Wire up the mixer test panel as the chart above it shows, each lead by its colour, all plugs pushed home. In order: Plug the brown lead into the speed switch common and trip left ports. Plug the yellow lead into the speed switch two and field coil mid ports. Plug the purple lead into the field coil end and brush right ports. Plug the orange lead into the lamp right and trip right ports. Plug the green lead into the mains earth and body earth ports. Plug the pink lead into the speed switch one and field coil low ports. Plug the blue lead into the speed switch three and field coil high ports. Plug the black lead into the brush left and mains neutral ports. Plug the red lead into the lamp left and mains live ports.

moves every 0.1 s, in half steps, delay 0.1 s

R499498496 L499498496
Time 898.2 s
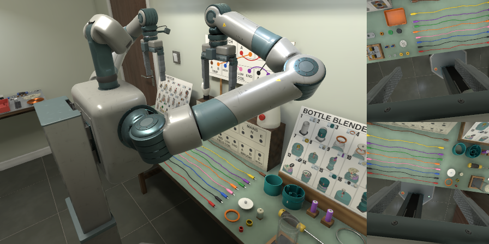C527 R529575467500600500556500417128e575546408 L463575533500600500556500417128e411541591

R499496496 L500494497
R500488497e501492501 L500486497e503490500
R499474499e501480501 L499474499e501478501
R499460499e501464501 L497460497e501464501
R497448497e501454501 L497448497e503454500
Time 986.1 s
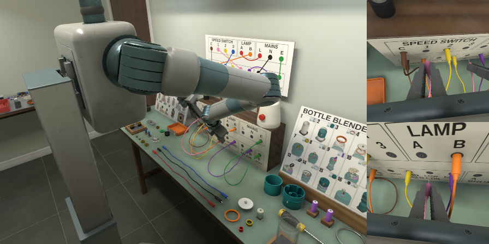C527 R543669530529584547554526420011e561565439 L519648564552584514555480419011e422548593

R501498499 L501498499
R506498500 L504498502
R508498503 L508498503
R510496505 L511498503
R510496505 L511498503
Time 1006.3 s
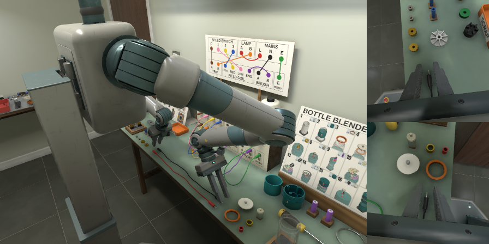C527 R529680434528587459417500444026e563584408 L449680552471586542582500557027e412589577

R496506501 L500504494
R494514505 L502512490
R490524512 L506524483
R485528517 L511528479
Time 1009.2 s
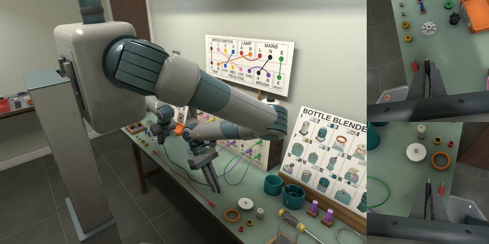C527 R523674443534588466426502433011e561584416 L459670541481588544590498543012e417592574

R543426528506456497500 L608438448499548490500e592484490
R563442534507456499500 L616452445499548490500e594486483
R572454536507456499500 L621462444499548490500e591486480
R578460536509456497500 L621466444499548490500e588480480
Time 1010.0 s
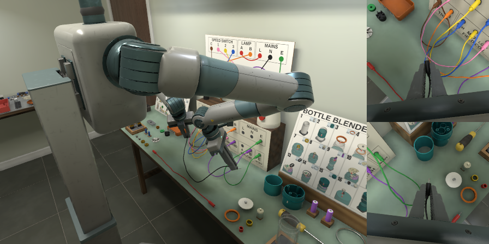C527 R545655455546589496471511405011e573559413 L498654523518589543598486487012e447586570

R577462538510456499500e527428436 L619466446498546489500e565460488
R580462538508454500500e522444419 L619464446498546489500e560458488
R577462541509454497500e515460411 L620468447498548489500e553460489
R574464546509454497500e510472411 L622478448496548487500e547462489
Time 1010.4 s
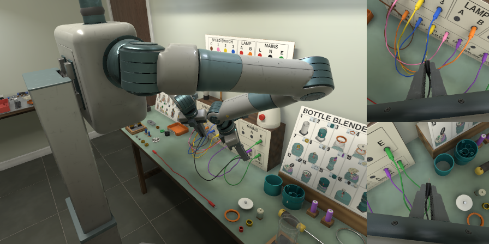C527 R559649462545588513498516401011e578546403 L520648514534587534590480461012e459579567

R559472557509456497500e506478439 L623498456496548487500e538468491
R540484575510456499500e501496466 L620524467496548487500
R517498588510456499500e499510493 L610554479496548490500
R499508595509454497500e498516513 L595578493496548490500
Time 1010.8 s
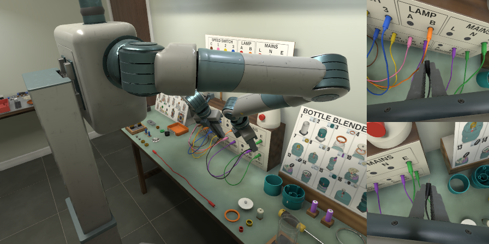C527 R569645472540587529524521405011e579542391 L541649506548585521574474437012e467574564

R487514594509456497500e496524523 L576586502496542490500
R480516593509458497500e495532521 L559580505497532491500
R481514581507466499500e494532525 L539564504497520494500
R485508563506476500500e495518530 L527544502
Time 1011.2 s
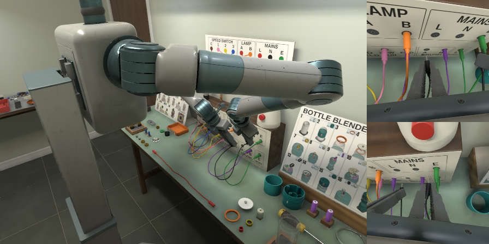C527 R568647489532585543548524416011e579546394 L555663506555583508556470423012e468576562

R490506539 L513528502
hold
hold
hold
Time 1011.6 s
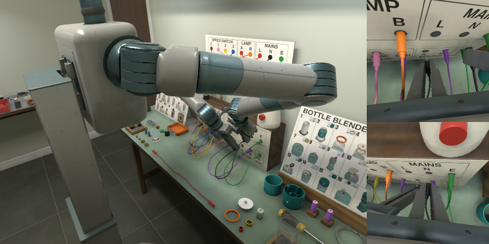C527 R566649496528584547554526420011e578548398 L558668507556582506554469421012e468578560

hold
hold
hold
R497498500
L496498501
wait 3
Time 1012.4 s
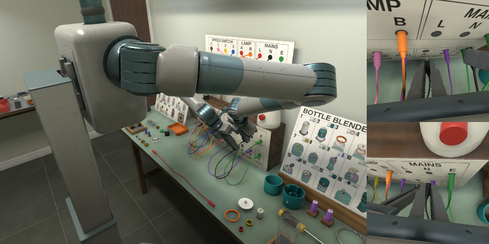C527 R566649496528584547554526420011e578548398 L558668507556582506554469421012e468578561

hold
R500496503 L501500501
R503496506 L506500503
R505496509 L510500505
R508498509 L511498506
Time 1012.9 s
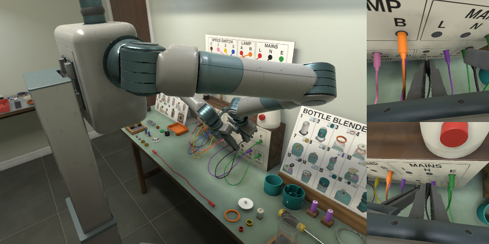C527 R567648496528584547554526420011e578548398 L559669507556582506554469421012e468578560

R508498509 L510498507
R510498507 L510496507
R508496509 L510496507
R508496509 L510496507
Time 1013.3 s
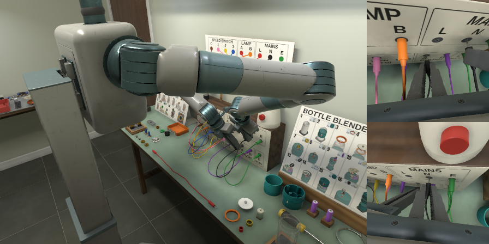C527 R569648498528584547554526420011e578548399 L561669509556583506554469422012e469578560

R510498507 L511498509
R511498509 L511500509
R514498509 L511500509
R515498510 L511500509
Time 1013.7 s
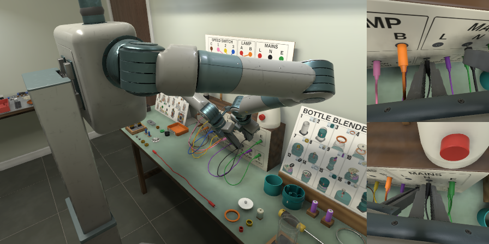C527 R570648499528584546554526420011e578547400 L562668510556583506554469421012e469577560

R515498510 L514500512
R518498513 L518500513
R521498513 L519500515
R518498513 L517500512
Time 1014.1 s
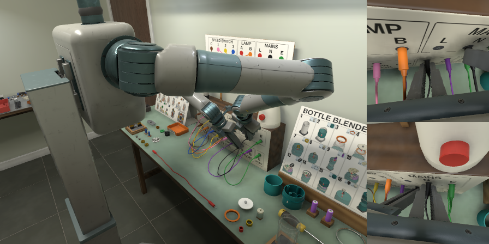C527 R571648500527584546554526420011e578546401 L564668510556583506554469421012e470577560

hold
R514498509 L512498510
R510498507 L508498506
R506498503 L504498504e501498499
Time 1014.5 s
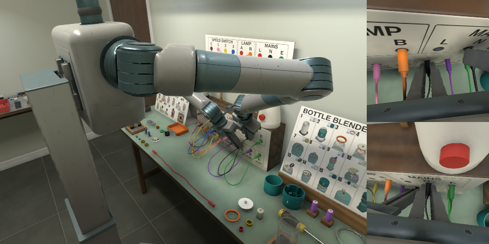C527 R571648500527585546554526420011e578546402 L564669510555583505554469421012e470577559

R501498501 L501498501
R499498499 L497498500
L496498498
R499498499
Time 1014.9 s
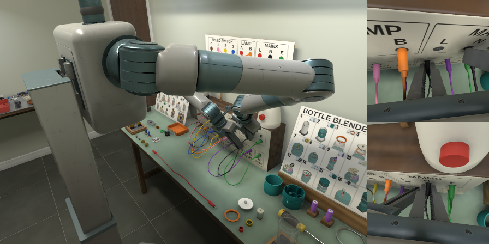C527 R571648500528584546554526420011e578547401 L564669510556583506554469421012e470576560

hold
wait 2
L497498500501500499500
L494498497
hold
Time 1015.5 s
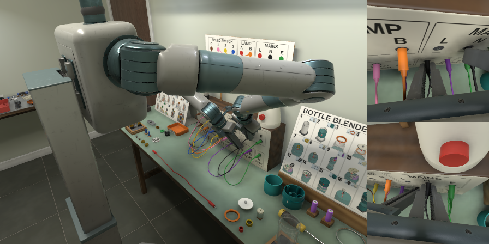C527 R571648500528584547554526420011e578547401 L564669510556582506554469421012e470577560

hold
R497496500 L497498500
hold
hold
hold
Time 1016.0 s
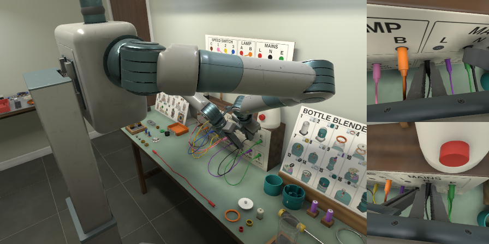C527 R571648500528584547554526420011e578547401 L564669510557582506553469421012e470577560

R497496500501500499515 L497498500500500500515
hold
R497496497
hold
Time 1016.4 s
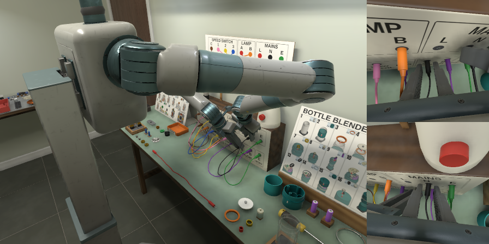C527 R571648500529584547554526420026e578547400 L564669510557582506553469421026e470577560

hold
R496494496 L493490498
R495488491 L483480497
R489476480 L468458498
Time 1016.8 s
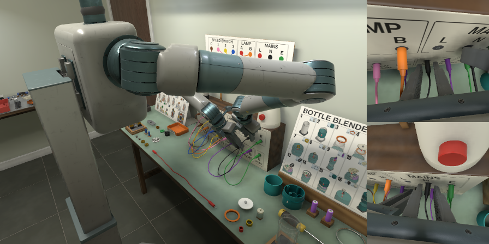C527 R571648499529584547554526420026e578547400 L563668510557582506553469421026e470577560

R483468464 L452438499e482468536
R471468445499504499500 L435416501500496500500
R460476431497508500500 L422404502500492503500
R451490425496520501500 L406408506500480506500e470464542
